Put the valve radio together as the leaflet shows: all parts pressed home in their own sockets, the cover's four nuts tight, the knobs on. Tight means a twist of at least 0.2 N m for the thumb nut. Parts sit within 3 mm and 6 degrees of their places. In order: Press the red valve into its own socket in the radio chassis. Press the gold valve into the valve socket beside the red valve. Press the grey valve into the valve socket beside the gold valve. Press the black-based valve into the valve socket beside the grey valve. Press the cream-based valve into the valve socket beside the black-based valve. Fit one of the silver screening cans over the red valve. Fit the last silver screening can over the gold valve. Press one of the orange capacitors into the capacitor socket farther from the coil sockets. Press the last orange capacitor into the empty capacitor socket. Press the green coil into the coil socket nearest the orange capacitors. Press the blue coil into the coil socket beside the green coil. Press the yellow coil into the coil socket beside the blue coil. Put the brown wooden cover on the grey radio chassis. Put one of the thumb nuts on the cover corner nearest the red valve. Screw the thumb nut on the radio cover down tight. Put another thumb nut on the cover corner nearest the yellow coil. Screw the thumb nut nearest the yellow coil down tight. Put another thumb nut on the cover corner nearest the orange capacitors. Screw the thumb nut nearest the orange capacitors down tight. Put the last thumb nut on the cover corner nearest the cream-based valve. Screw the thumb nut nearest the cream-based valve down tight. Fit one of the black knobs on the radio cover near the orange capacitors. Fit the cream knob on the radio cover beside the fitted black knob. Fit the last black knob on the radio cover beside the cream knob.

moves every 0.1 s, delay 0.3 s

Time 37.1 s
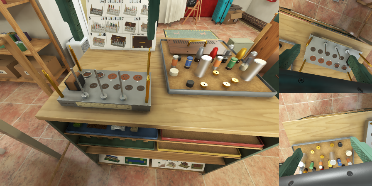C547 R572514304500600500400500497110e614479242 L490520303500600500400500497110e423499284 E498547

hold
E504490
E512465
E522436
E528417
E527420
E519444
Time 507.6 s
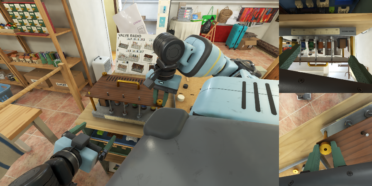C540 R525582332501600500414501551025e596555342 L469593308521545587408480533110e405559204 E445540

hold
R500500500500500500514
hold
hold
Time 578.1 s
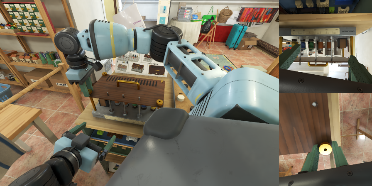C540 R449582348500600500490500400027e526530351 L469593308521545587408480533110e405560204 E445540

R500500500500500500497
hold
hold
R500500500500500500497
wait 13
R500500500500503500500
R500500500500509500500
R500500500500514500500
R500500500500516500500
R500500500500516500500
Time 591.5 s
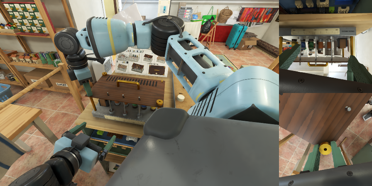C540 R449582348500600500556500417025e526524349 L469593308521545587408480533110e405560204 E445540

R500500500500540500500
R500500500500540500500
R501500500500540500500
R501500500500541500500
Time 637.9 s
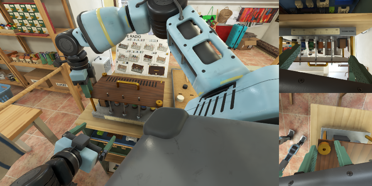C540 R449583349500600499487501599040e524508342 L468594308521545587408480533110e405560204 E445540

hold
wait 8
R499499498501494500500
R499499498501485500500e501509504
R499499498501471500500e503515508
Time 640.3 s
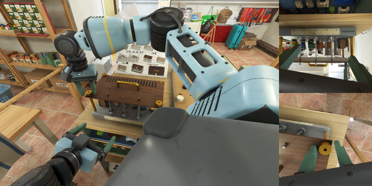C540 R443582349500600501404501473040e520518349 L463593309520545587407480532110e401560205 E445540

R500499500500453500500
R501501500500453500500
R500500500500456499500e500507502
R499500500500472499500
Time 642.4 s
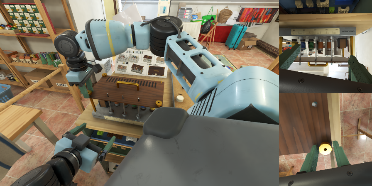C540 R443583349500600501490501400031e520523351 L463594309520545587407480532110e401560205 E445540

R500500500500500500497
hold
R500500500500500500497
hold
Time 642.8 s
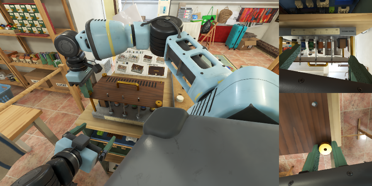C540 R443583349500600501490501400026e520523351 L463594309520545587407480532110e401560205 E445540

R500500500500500500497
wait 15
R500500500500504500500
R500500500500510500500
R500500500500514500500
R500500500500515501500
R500500500500515501500
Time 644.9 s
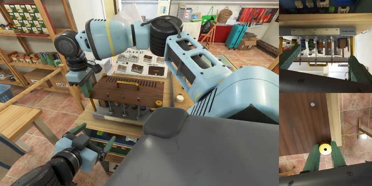C540 R443583349500600501486501401025e520523351 L463594309520545587407480532110e401560205 E445540

R500500500500516500500
R500500499500516500500
R500500499500516500500
R500500499500515500500
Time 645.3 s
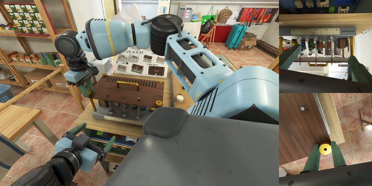C540 R443583349500600501465501406025e520522351 L463594309520545587407480532110e401560205 E445540

R500500500500515500500
R500500500500515500500
R500500500500516500500
R500500500500516500500
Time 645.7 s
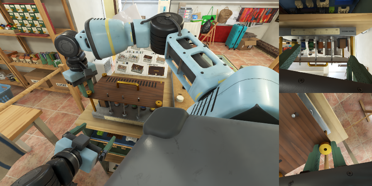C540 R443583349500600501444501417025e520521350 L463594309520545587407480532110e401560205 E445540

R500500500500515500500
R500500500500515500500
R500500500500516500500
R500500500500516500500
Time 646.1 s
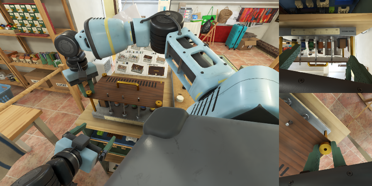C540 R443583349501600501426501433025e520520350 L463594309520545587407480532110e401560205 E445540

R500500500500515500500
R500500500500512501500
hold
R500500500500501500500
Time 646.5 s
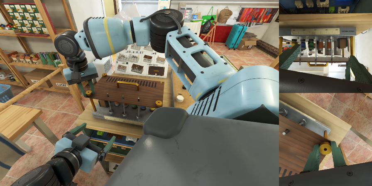C540 R443583349501600501413501452025e519519349 L463594309520545587407480532110e401560205 E445540

hold
hold
R500500500500507500500
R500500500500519500500
R500500500500528500500
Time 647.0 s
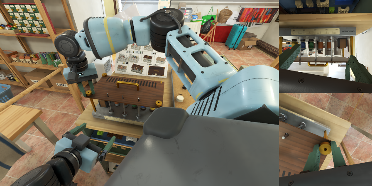C540 R443583349500600501409501459025e520519349 L463594309520545587407480532110e401560205 E445540

R500500500500531500500
R500500500500531500500
R500500500500531501500
R500500500500532501500
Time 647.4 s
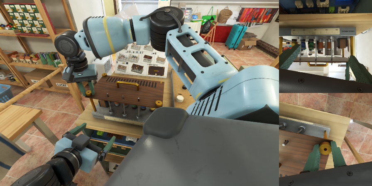C540 R443583349501600501402501482025e519517349 L463594309520545587407480532110e401560205 E445540

R500500500500532500500
R500500500500531500500
R500500500500531500500
R500500500500531500500
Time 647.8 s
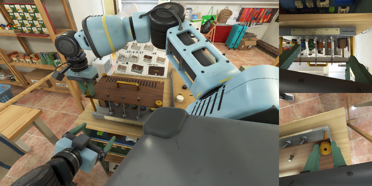C540 R443583349500600501404500528025e519515348 L463594309520545587407480532110e401560205 E445540

R500500500501531500500
R500500500501524500500
R500500500500512500500
hold
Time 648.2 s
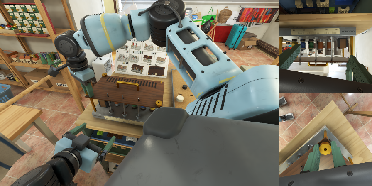C540 R443583349501600500427500568025e519513347 L463594309520545587407480532110e401560205 E445540

hold
R500500500500500500514
hold
hold
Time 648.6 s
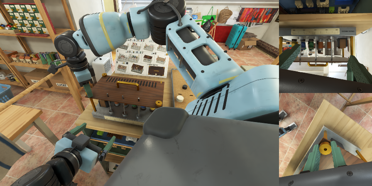C540 R443583349501600500444500583025e518512346 L463594309520545587407480532110e401560205 E445540

hold
hold
hold
hold
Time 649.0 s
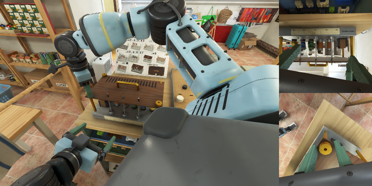C540 R443583349501600500444500583039e518512346 L463594309520545587407480532110e401560205 E445540

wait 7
R500500500500493500500
R500500500500481500500
R500500500500472500500
R500500500500469500500
R500500500500469499500
R500500500500469499500
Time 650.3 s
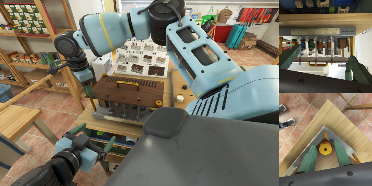C540 R443583349501600501430500571039e519512346 L463594309520545587407480532110e401560205 E445540

R500500500500469500500
R500500500500469500500
R500500500500469500500
R500500500500468500500
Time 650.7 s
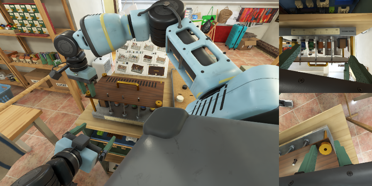C540 R443583349501600501405501532039e519514347 L463594309520545587407480532110e401560205 E445540

R500500500500468499500
R500500500500469499500
R500500499500469500500
R500501500500469500500
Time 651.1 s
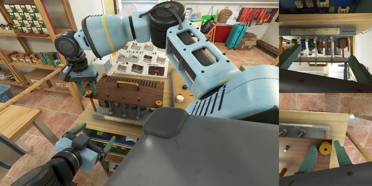C540 R443583349500600501401501485039e519515348 L463594309520545587407480532110e401560205 E445540

R500500500500469500500
R499500500500469499500
R499500500500469499500
R500500500500469500500
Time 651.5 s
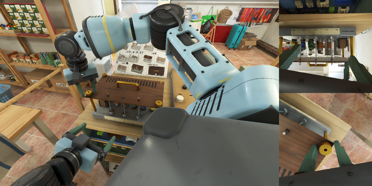C540 R443583349500600502418501443039e520516348 L463594309520545587407480532110e401560205 E445540

R501500501500469500500
R500500500500469500500
R499500500500469499500
R500500500500469499500
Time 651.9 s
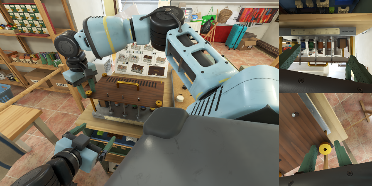C540 R443583349500600502453502412039e520517349 L463594309520545587407480532110e401560205 E445540

R500500500500469500500
R500500500500469500500
R500500500500469500500
R500500500500469500500
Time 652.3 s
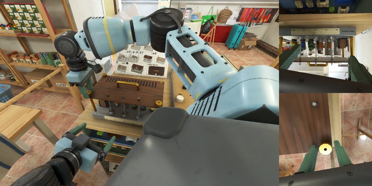C540 R443583349500600502497502400039e520519349 L463594309520545587407480532110e401560205 E445540

R500500500500469500500
R501500500500476499500
R501500500500488499500
R500500500500497500500
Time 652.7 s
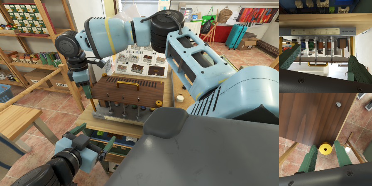C540 R443583349499600501542502409039e520519350 L463594309520545587407480532110e401560205 E445540

hold
hold
hold
hold
hold
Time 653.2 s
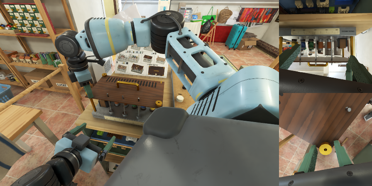C540 R443583349499600501556501417039e520520350 L463594309520545587407480532110e401560205 E445540

R500500500500500500497
hold
R500500500500500500497
hold
R500500500500500500497
hold
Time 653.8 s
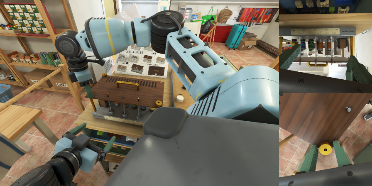C540 R443583349499600501556501417036e520520350 L463594309520545587407480532110e401560205 E445540

R500500500500500500497
hold
R500500500500500500497
hold
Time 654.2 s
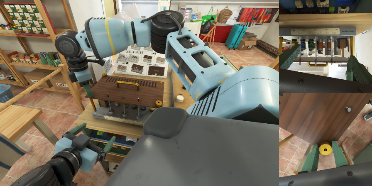C540 R443583349499600501556501417030e520520350 L463594309520545587407480532110e401560205 E445540

R500500500500500500497
hold
R500500500500500500497
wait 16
R500500500500509500500
R500500500500525500500
R500500500500536500500
R500500500500540501500
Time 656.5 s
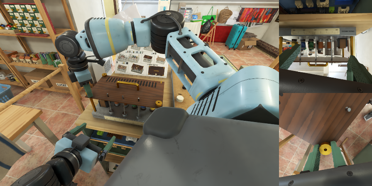C540 R443583349499600501555501417025e520520350 L463594309520545587407480532110e401560205 E445540

R500500500500540501500
R500500500500540500500
R500500500500541500500
R499500500500541500500
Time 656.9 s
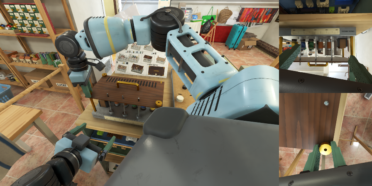C540 R443583349499600501506502400025e520518349 L463594309520545587407480532110e401560205 E445540

R499500500500540500500
R500500500500540501500
R500500500500540501500
R500500500500540500500
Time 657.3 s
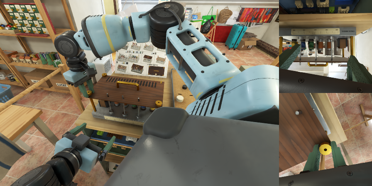C540 R443583349501600501448501414025e519515348 L463594309520545587407480532110e400560205 E445540

R500500500500540500500
R500500500500540500500
R500500500500540500500
R500500500500540500500
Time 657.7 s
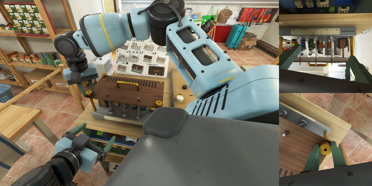C540 R443583349501600501409501458025e519512346 L463594309520545587407480532110e401560205 E445540

R500500500501540500500
R500500500501541500500
R500500500500541501500
R500500500500540501500
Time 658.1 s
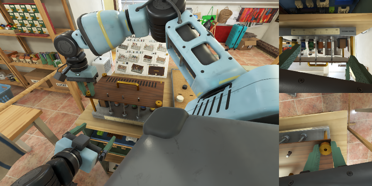C540 R443583349501600501401501516025e518509345 L463594309520545587407480532110e401560205 E445540

R500500500500540500500
R500500500500531500500
R500500500500515500500
hold
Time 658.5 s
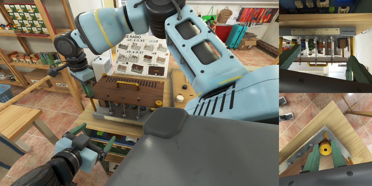C540 R443583349501600500428500569025e517506343 L463594309520545587407480532110e401560205 E445540

hold
R500500500500500500514
hold
hold
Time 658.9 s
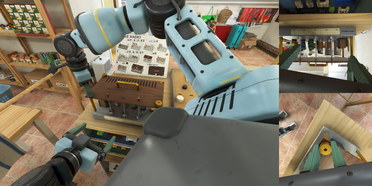C540 R443583349501600500444500583025e517506343 L463594309520545587407480532110e401560205 E445540

hold
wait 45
R500500500500508500500e502506504
R500500500500516500500e503509506
R500500501500520500500e503509506
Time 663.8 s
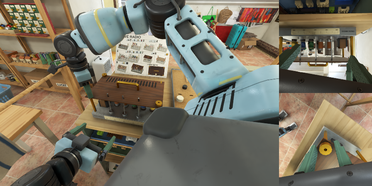C540 R443583349501600500444500583039e517506343 L463594309520545587407480532110e401560205 E445540

R500499500500520500500
R500500500500519500500
R500500499500518501500
R500500500500511500500
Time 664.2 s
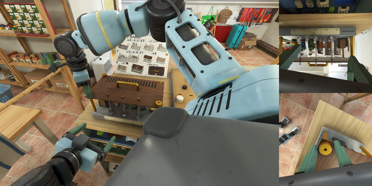C540 R443583349501600500460500592039e517509345 L463594309520545587407480532110e401560205 E445540

R500500500500504500500
hold
R500500500
R500500500500500500497
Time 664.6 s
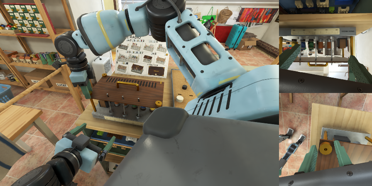C540 R443586350501600500485500599039e517511344 L462597310521545587408480533110e398563206 E445540

hold
R500500500500500500497
R500500500500500500497
R500500500500500500497
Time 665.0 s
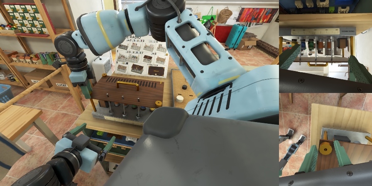C540 R442586350500600500486500599036e517511344 L462597310521545587408480533110e398563206 E445540

R500500500500500500497
R500500500500499500497
R500500500500499500497
R500500500500500500497
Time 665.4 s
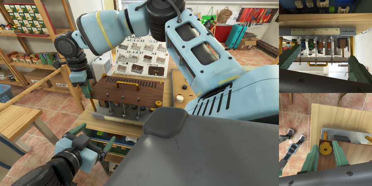C540 R442586350500600500486500599030e517511344 L462597310521545587408480533110e398563206 E445540

R500500500500500500497
R500500500500500500497
R500500500500500500497
hold
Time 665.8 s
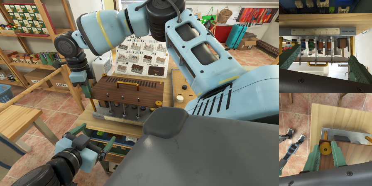C540 R442586350500600500485500599025e517511344 L462597310521545587408480533110e398563206 E445540

R500500500500500500497
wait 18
R500500501500502500500
R501500501500503500500
hold
hold
hold
R500500500
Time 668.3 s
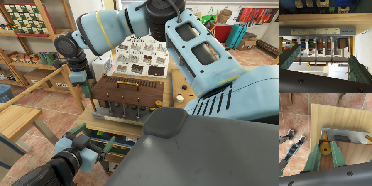C540 R442586350500600500488500599025e517511344 L462597310521545587408480533110e398563206 E445540

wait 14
R500500500500500500515
hold
hold
hold
hold
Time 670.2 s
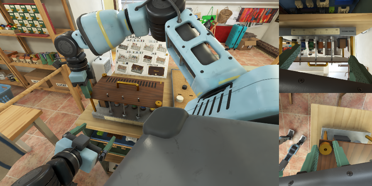C540 R442586350500600500488500599039e517511344 L462597310521545587408480533110e398563206 E445540

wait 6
R500500500500497500500
R500500500500490500500
R500500500500483500500
R501500500500480500500
R501500500500479500500
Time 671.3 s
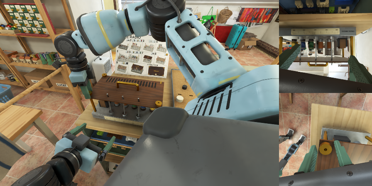C540 R442586350500600500484500599040e517511344 L462597310521545587408480533110e398563206 E445540

R500500500500479500500
R500500500500482499500
R500500501500490499500
R500500500500497500500
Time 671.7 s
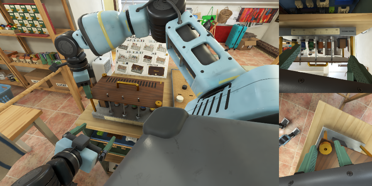C540 R443586350500600500456500590040e517512345 L462597310521545587408480533110e398563206 E445540

hold
hold
hold
hold
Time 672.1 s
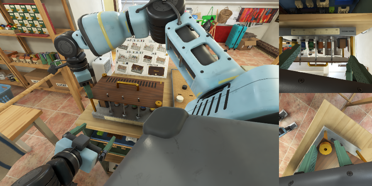C540 R443586350501600500445501583040e517513345 L462597310521545587408480533110e398563206 E445540

hold
R500500501500500500497
hold
R500500500500500500497
hold
R500500500500500500497
hold
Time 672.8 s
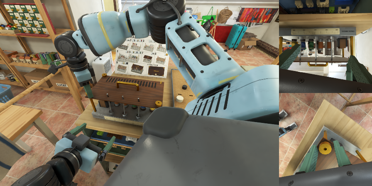C540 R443586350501600500445500583037e517513345 L462597310521545587408480533110e398563206 E445540

R500500500500500500497
hold
R500500500500500500497
hold
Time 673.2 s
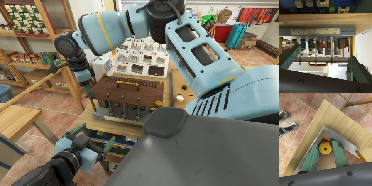C540 R443586350501600500445500583031e517513345 L462597310521545587408480533110e398563206 E445540

R500500500500500500497
hold
R500500500500500500497
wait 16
R500500500500504500500
R500500500500514500500
R500500500500524500500
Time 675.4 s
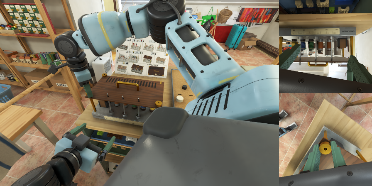C540 R443586350501600500445500583025e517513345 L462597310521545587408480533110e398563206 E445540

R500500500500525500500
R500500500500515500500
hold
hold
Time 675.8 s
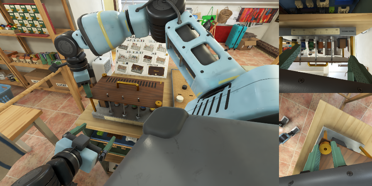C540 R443586350501600500462501592025e517512344 L462597310521545587408480533110e398563206 E445540

R500500500500500500515
hold
hold
hold
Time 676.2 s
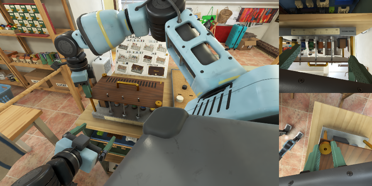C540 R443586350501600500474501597025e517511344 L462597310521545587408480533110e398563206 E445540

hold
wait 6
R500500500500496500500
R500500500500485500500
R500500500500474500500
